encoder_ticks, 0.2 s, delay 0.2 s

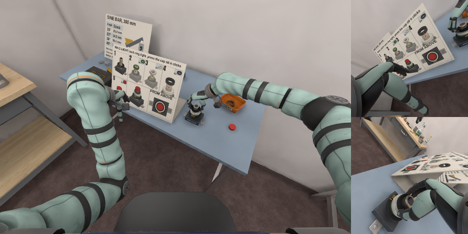R joints 67 44 -73 77 109 -50 -15, 544 -102 947, 0 -1 -100, 42 91 -1, 37, tips 13 14 104, 19 63 105, 3 64 105. L joints 28 -8 6 129 56 -156 62, 431 193 1064, 0 0 -100, -100 0 0, 81, tips 13 10 103, 18 -89 104, 3 -90 105. Torso joints 340. Base. Head 0 50. Camera 90 -1 1463, 61 0 -79, 0 -100 0
2812,2549,1215,2922,3287,1476,1878,37,13,14,104,19,63,105,3,64,105,2371,1961,2117,3520,2689,271,2757,81,13,10,103,18,-89,104,3,-90,105,340,0,0,2048,2047,2617

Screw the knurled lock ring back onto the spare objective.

2842,2571,1134,3095,2771,1421,2812,22,15,33,100,18,52,103,3,58,104,2371,1961,2116,3520,2688,271,2757,81,13,10,103,18,-89,104,3,-90,105,340,0,0,2048,2047,2617
